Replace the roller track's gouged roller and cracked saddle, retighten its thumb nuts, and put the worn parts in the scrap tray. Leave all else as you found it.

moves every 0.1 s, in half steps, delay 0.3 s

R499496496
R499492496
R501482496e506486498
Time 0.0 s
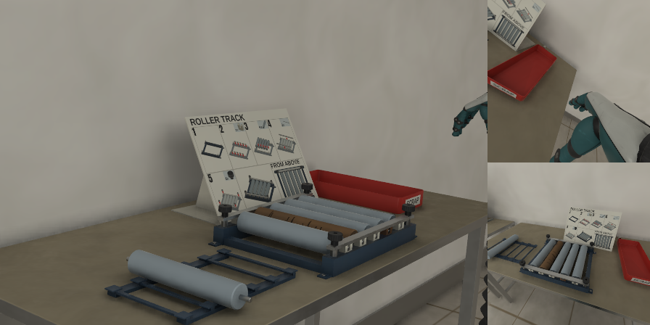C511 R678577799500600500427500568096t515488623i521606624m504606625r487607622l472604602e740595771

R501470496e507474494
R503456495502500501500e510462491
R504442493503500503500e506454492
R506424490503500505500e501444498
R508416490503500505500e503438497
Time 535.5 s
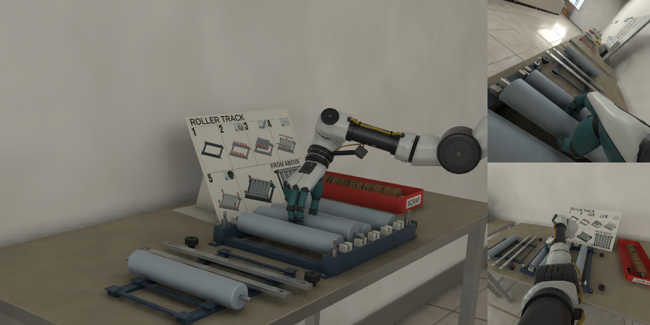C511 R543614673497600496439495421041t515519624i523575625m507575625r490542557l478541552e628566661

R501486498
hold
hold
R501486498
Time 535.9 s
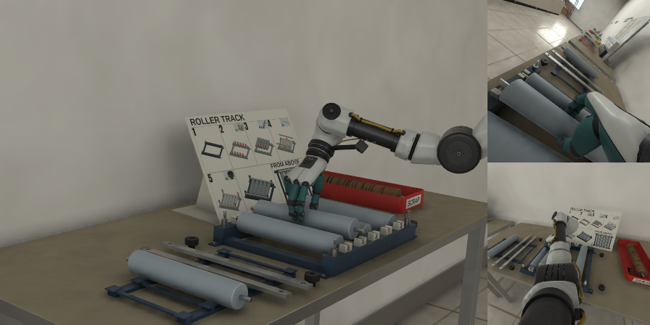C511 R543611673497600496439496421041t515519624i523575625m506575625r490542556l478542551e628566661

R501476498
R501462498
R503456497
R506454500
R510460506
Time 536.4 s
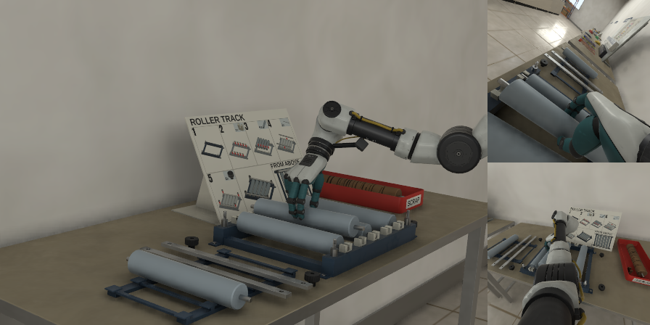C511 R543610673498600496439496421041t515519624i523575625m506575625r490542556l478542551e628566661

R517472516
R523484525
R529492530
R529494532
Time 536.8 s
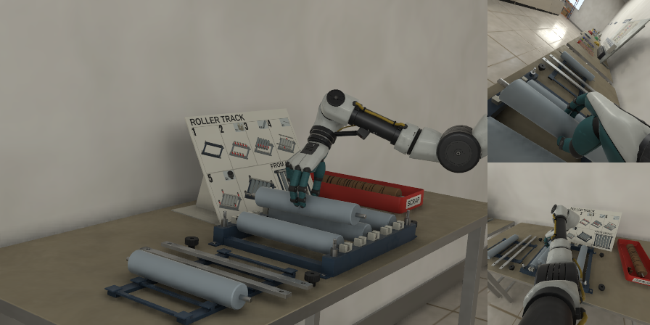C511 R544602673497600497439496421041t515519624i523575625m506575625r490542556l478542551e628566662

R530494533
R530494533
R530494533
R528496534
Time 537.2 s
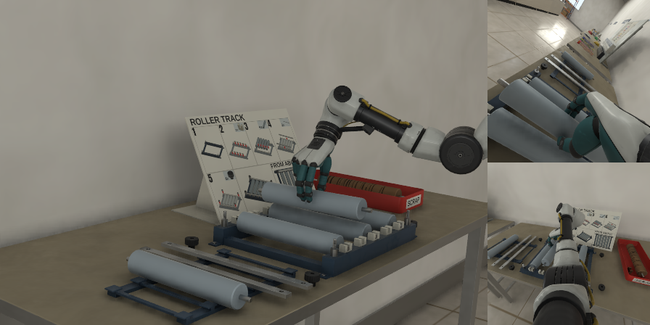C511 R548601679497600496439496421041t515519624i523575625m506575625r490542556l478542551e631567666

R528496534
R530494533
R530494533
R530494533
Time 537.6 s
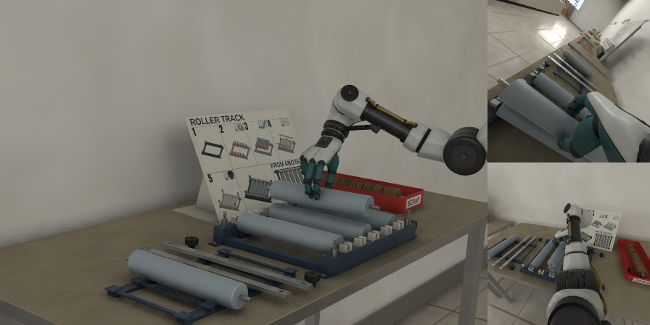C511 R553601686497600497439496421041t515519624i523575625m506575625r490542556l478542551e635568672

R530496533
R527500530
R520510521
R514520513
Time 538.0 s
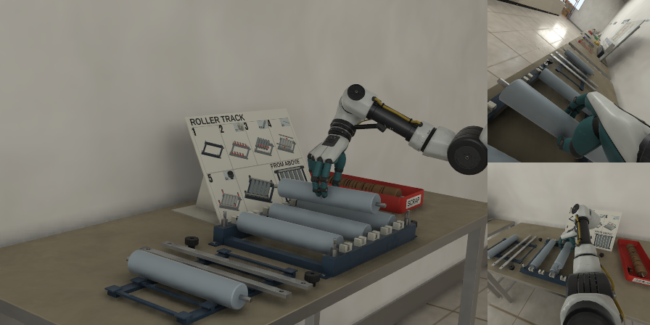C511 R559601693497600496439496421041t515519624i523575625m506575625r490542556l478542551e639568677

R507532502
R504536499
R501532496
R501520498
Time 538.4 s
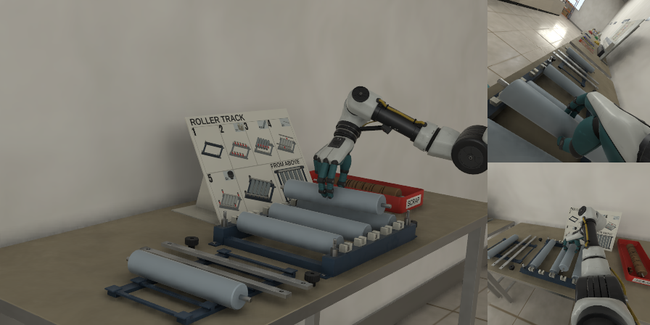C511 R562604698498600496439496421041t515519624i523575625m506575625r490542556l478542551e643569680

R501508498
hold
hold
hold
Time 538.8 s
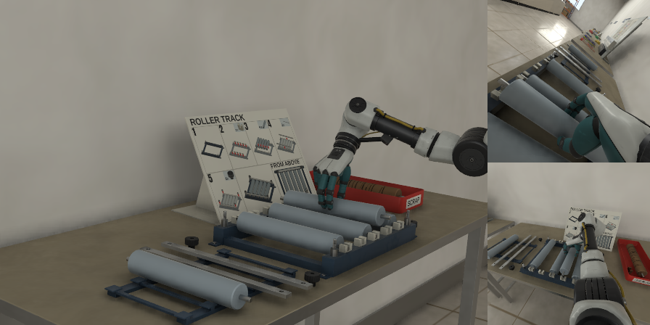C511 R563610698498600496439496421041t515519624i523575625m506575625r490542556l478542551e643570679

hold
R501500498
R501504498
R501508498
R501508498
R501508498
